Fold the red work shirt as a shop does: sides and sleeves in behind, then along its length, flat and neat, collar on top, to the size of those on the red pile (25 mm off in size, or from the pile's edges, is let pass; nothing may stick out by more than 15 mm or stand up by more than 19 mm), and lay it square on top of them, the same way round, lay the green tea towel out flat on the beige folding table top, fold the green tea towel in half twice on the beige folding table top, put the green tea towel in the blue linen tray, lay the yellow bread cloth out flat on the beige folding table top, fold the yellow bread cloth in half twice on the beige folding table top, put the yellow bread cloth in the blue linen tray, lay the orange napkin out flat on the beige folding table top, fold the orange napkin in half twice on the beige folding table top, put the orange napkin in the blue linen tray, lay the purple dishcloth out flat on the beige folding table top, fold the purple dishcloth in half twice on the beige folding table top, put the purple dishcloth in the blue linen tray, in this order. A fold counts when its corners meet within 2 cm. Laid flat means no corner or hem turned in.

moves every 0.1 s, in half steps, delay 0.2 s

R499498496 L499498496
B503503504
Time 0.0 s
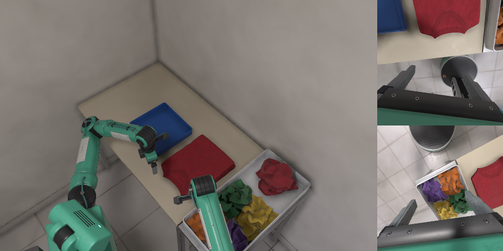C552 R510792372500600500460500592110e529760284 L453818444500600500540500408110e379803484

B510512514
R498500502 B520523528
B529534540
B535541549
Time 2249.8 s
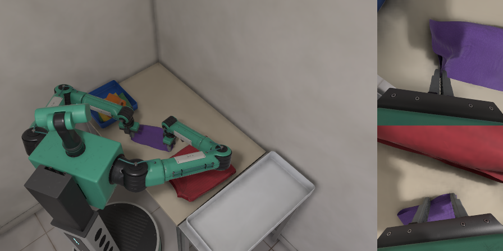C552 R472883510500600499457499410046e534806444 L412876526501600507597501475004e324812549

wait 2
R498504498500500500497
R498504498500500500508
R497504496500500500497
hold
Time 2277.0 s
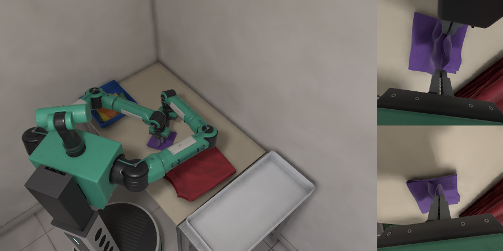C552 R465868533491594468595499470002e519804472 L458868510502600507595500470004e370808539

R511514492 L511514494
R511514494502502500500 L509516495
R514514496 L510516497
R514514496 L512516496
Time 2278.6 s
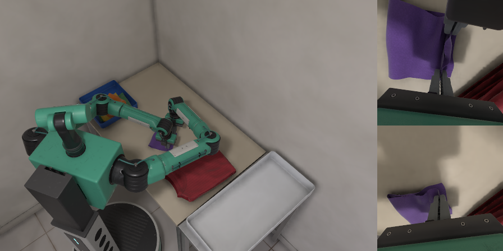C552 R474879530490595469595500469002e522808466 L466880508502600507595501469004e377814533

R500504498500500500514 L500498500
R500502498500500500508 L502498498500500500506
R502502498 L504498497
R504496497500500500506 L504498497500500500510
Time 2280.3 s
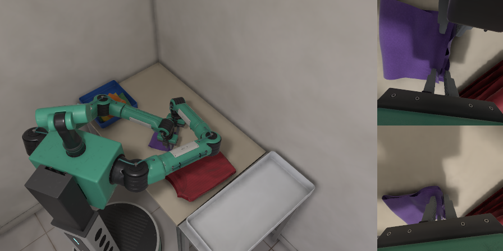C552 R476879529490594469595500469018e523808465 L468881508502600506595500469018e379814532

R511496494 L513496494
R513494494 L515494492
R513494494 L513494494
R509492495 L511492494
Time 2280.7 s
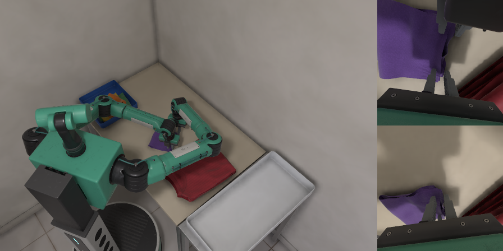C552 R478878529490594469595500469018e524808464 L471881507502600506595500469018e381814530

R507490495 L509490495
R506486497 L507486495
R506484497 L506484497
R502482498 L504482499
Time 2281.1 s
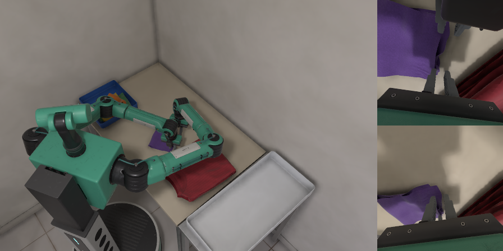C552 R481877528490594469595500469018e525807462 L474879506502600506595500469018e385813528

R502482498 L500482500
R500482498 L498480498e502500498
R498482498 L498480498
R496482499 L498480498
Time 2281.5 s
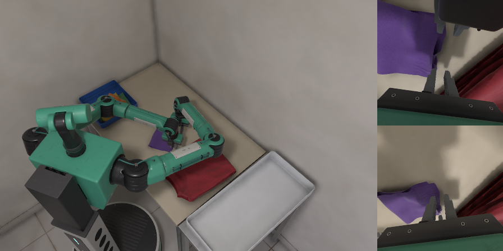C552 R483874527490594469595500469018e526805461 L475876506502600507595500469018e385812528

R498484498 L496480499
R498484498 L496480499
R498482498 L498480498
R496484499 L498482498
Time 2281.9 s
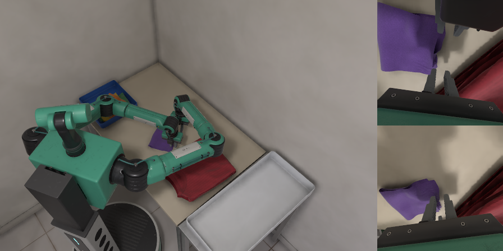C552 R482871527490594469595500469018e526804461 L475872506502600506595500469018e385811528

R496486499 L498484498
R496490499 L496488501
R498492500
hold
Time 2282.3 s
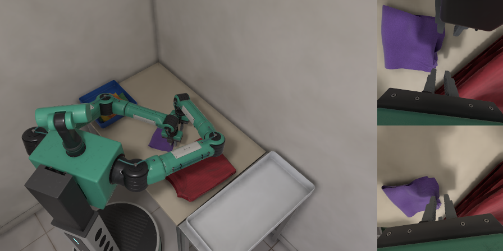C552 R482868527490594469595500469018e527803461 L475869506502600507595500469018e385809529

L498498498
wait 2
L496500499
L494502497500500500506
L489504495498500500500
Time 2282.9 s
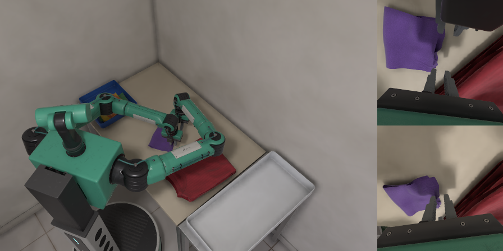C552 R482867528490594469595500469018e527803461 L475868506502600506595500469018e385808529

L487506494
L483510494496500503500
L481512493496500503503
L479514491496500501500
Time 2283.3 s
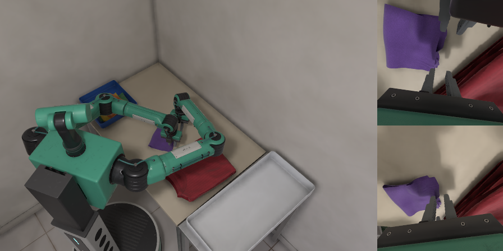C552 R482867528490594469595500469018e527803461 L473870505502600505595500469024e383810530

L479514491496500501503
L479514493496500501500
L483514492496500501500
L485516492496500501500
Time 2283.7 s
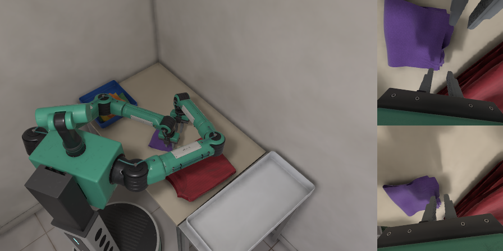C552 R482867528490594469595500469018e527803461 L470873504501600503595500469030e381812531

L485518494
L487520496
L492520497500500500505
L494518499
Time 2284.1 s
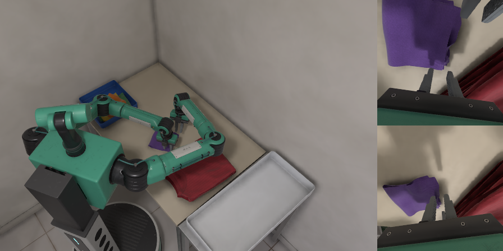C552 R482867528490594469595500469018e527803461 L467877502500600500595500469030e378815532

L496516499500500500497
L498512498
L498506498
hold
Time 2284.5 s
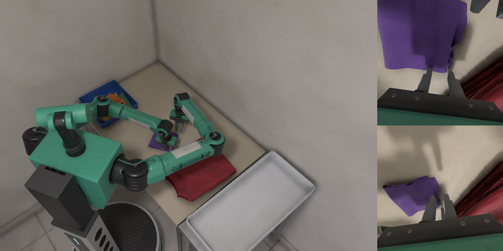C552 R482867528490594469595500469018e527803461 L466881502500600500595500469032e378817531

hold
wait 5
L496498499
L494498499
L492498501
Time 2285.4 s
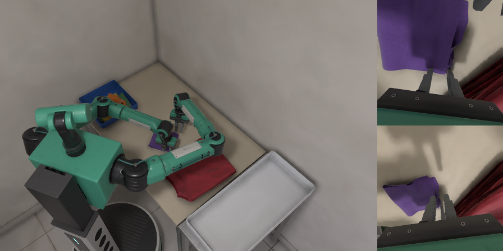C552 R482867528490594469595500469018e527803461 L466882502500600500595500469032e378817532

L492498501
L492498501
L492498501
L492500501
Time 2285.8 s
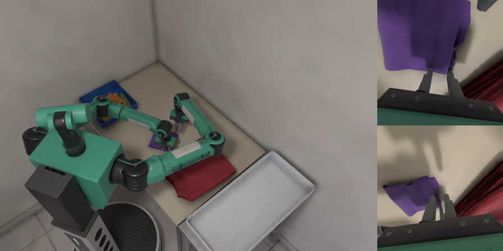C552 R482867528490594469595500469018e527803461 L465882502500600500595500469032e377817532

L492500501
L494498501
L494494501
L494494501
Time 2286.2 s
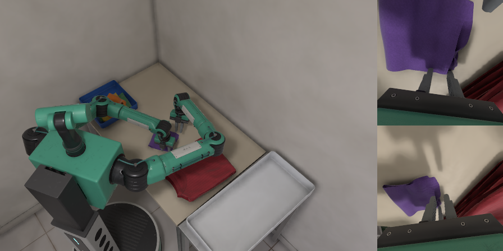C552 R482867528490594469595500469018e527803461 L464882503500600500595500469032e376817533

L494494501
L494494501
L496492503
L496492503
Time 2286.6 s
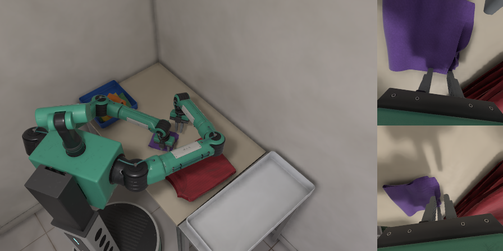C552 R482867528490594469595500469018e527803461 L463881503500600500595500469032e375817533

L496494501
L494494501
L496494501
L496494501
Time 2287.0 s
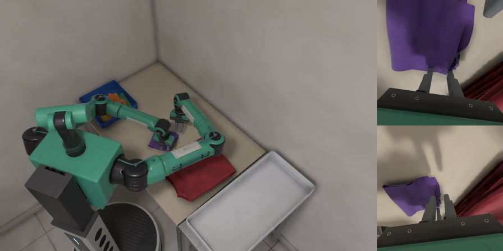C552 R482867528490594469595500469018e527803461 L463880504500600500595500469032e375816534

L496494501
L494494503
hold
L496496501
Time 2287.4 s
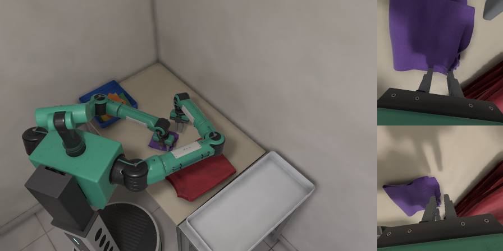C552 R482867528490594469595500469018e527803461 L462879505500600500595500469032e374816534

hold
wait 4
L496498503
hold
L499498504
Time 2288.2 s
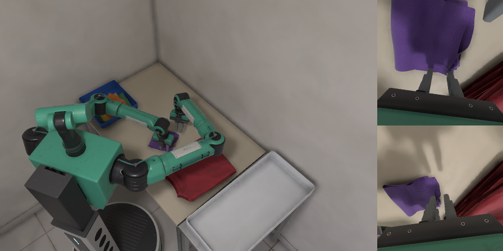C552 R482867528490594469595500469018e527803461 L462879505500600500595500469032e374815535

L499498504
L499498506
L497498506
L497500506
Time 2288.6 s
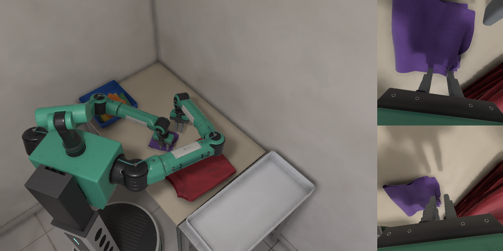C552 R482867528490594469595500469018e527803461 L462879506500600500595500469032e374815535

L499500504
L499500504
L499498504
L499498504
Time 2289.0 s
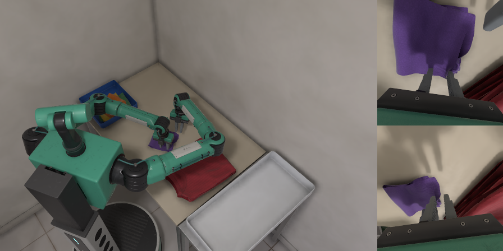C552 R482867528490594469595500469018e527803461 L462879507500600500595500469032e373815535

L499500504
hold
hold
hold
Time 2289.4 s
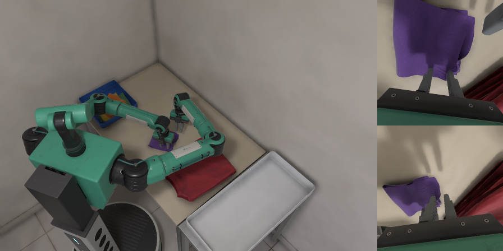C552 R482867528490594469595500469018e527803461 L462879508500600500595500469032e373815535

L498498498500500500503
hold
L498498498500500500496
L500498498
L502500498500500500493
L502500498
L502500498500500500496
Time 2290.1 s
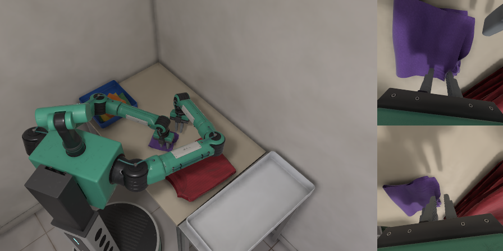C552 R482867528490594469595500469018e527803461 L462880508500600500595500469025e373815535

L502500498
L502500498500500500496
L502500498
L502498498500500500496
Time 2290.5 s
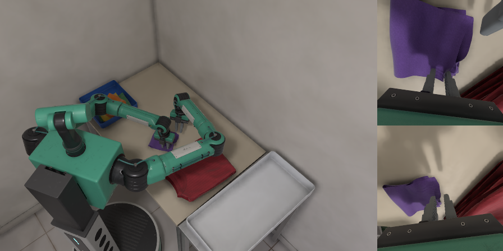C552 R482867528490594469595500469018e527803461 L463880508499600500595500469017e375815534

L502498498
L504498497500500498497
hold
L502500498500500500497
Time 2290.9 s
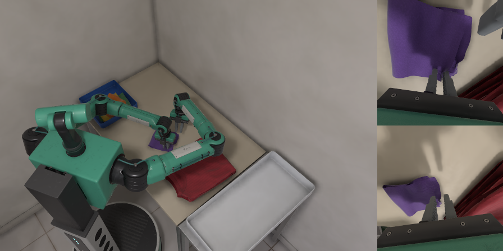C552 R482867528490594469595500469018e527803461 L464880508499600500595501469010e375815534

L502500498
L502500498500500500495
R498498498 L502498498
hold
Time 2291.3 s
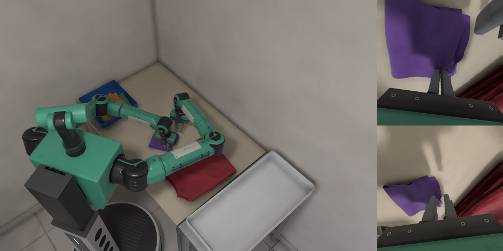C552 R482867528490594469595500469018e527803461 L465880508499600500595500469004e376816533

hold
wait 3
L500502498
L500500498
L498498500
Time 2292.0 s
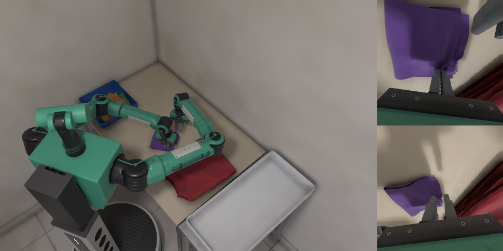C552 R482867527490594469595500469018e527803461 L465880507500600500595500469003e377815533

L496496501
L496492501
L496488501502500498500
L496486501
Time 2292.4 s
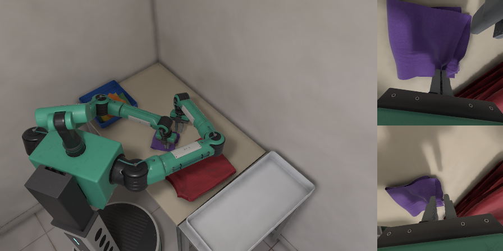C552 R482867527490594469595500469018e527803461 L465879507500600500595500469002e377815533

L494486499500500500500
L494486499e498502500
L494486501
L494488501
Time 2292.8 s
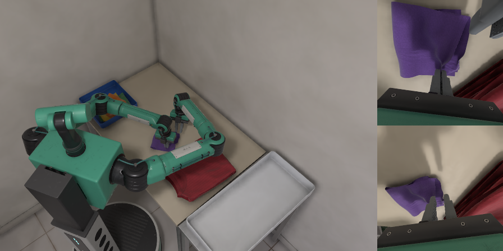C552 R482867527490594469595500469018e527803461 L465877508500600500595500469002e376814534

L496488501
hold
L498494500
hold
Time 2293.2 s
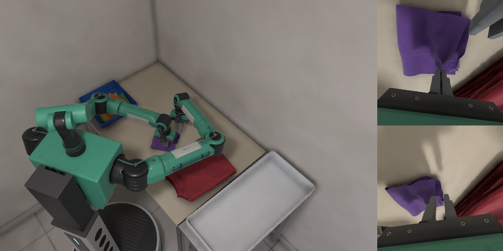C552 R482867528490594469595500469018e527803461 L464875508500600500595500469002e375814534

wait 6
L500498498
L503500495
L505502495
L508504497
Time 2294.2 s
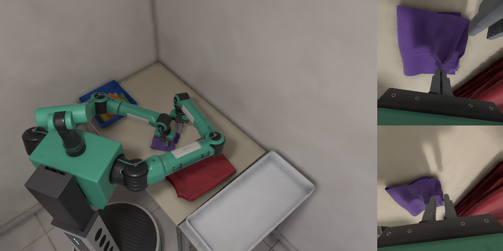C552 R482867527490594469595500469018e527803461 L465874508500600500595500469002e375813534

L508504497
L508504497
L510504497
L510506497500502498500
